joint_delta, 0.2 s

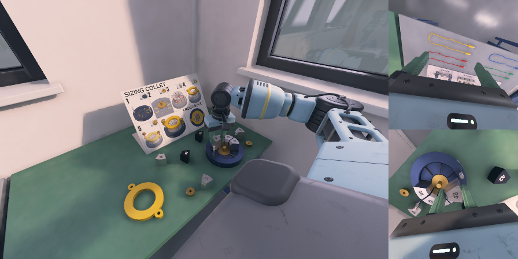R joints 81 78 -60 104 83 -90 50, 435 -477 103, 0 0 -100, 45 89 0, 37. L joints 16 114 10 86 114 -93 0, 408 580 307, 0 0 -100, 0 100 0, 110. Torso joints 436. Base. Head -45 38. Camera 159 -61 540, 56 -56 -62, -71 -71 0

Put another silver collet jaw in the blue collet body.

R476495490493486530500490 L500499500500500500500500 B500500500
